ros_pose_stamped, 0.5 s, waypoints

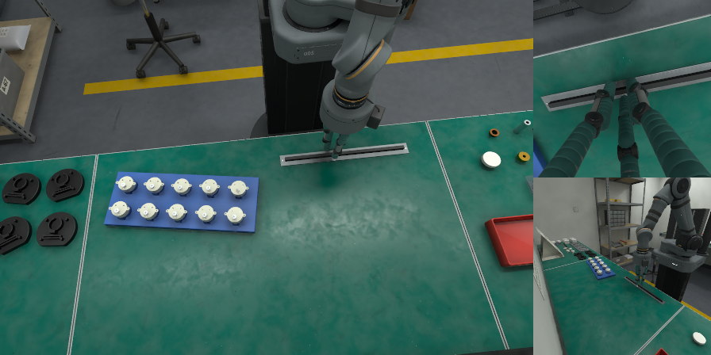R 374 11 829, 0 0 -100, -49 87 0, 19. Base. Camera 754 -163 1528, -42 0 -91, 10 99 -4
pose: {position: {x: 0.3737, y: 0.0112, z: 0.8291}, orientation: {x: 0.256, y: -0.967, z: 0.000, w: 0.000}}
gripper: {position: 0.0190}
base: {forward: 0.0000, left: 0.0000, turn_left: 0.000}

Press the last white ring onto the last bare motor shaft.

pose: {position: {x: 0.4010, y: 0.0089, z: 0.8279}, orientation: {x: 0.256, y: -0.967, z: -0.001, w: 0.000}}
